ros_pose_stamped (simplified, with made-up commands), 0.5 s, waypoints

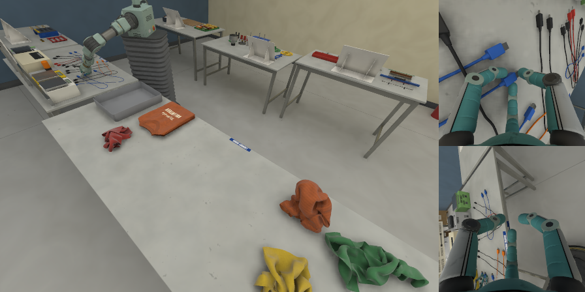R 502 -335 224, 74 0 -67, -67 0 -74, 27, tips 0 -21 146, 19 11 147, -18 11 147. L 539 348 17, 66 -26 -70, 66 -25 71, 23, tips 0 21 147, 17 -7 146, -17 -8 146. Base. Camera -851 1981 845, 2 -70 -71, -100 -7 5
right_pose: {position: {x: 0.5018, y: -0.3346, z: 0.2238}, orientation: {x: -0.647, y: 0.646, z: -0.287, w: 0.286}}
right_gripper: {position: 0.0269}
right_thumb: {thumb_x: 0.0000, thumb_y: -0.0214, thumb_z: 0.1463}
right_index: {index_x: 0.0186, index_y: 0.0108, index_z: 0.1468}
right_middle: {middle_x: -0.0184, middle_y: 0.0109, middle_z: 0.1468}
left_pose: {position: {x: 0.5386, y: 0.3480, z: 0.0174}, orientation: {x: 0.761, y: 0.522, z: 0.217, w: 0.318}}
left_gripper: {position: 0.0230}
left_thumb: {thumb_x: 0.0000, thumb_y: 0.0211, thumb_z: 0.1468}
left_index: {index_x: 0.0172, index_y: -0.0075, index_z: 0.1458}
left_middle: {middle_x: -0.0170, middle_y: -0.0077, middle_z: 0.1456}
base: {forward: 0.0000, left: 0.0000, turn_left: 0.000}

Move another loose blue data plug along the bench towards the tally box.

right_pose: {position: {x: 0.5022, y: -0.3345, z: 0.2236}, orientation: {x: -0.647, y: 0.646, z: -0.287, w: 0.286}}
right_gripper: {position: 0.0267}
right_index: {index_x: 0.0184, index_y: 0.0103, index_z: 0.1471}
right_middle: {middle_x: -0.0182, middle_y: 0.0112, middle_z: 0.1471}
left_pose: {position: {x: 0.5386, y: 0.3477, z: 0.0138}, orientation: {x: 0.762, y: 0.522, z: 0.215, w: 0.317}}
left_gripper: {position: 0.0162}
left_thumb: {thumb_x: 0.0000, thumb_y: 0.0104, thumb_z: 0.1468}
left_index: {index_x: 0.0162, index_y: -0.0097, index_z: 0.1463}
left_middle: {middle_x: -0.0159, middle_y: -0.0088, middle_z: 0.1462}
base: {forward: 0.0001, left: 0.0000, turn_left: 0.000}
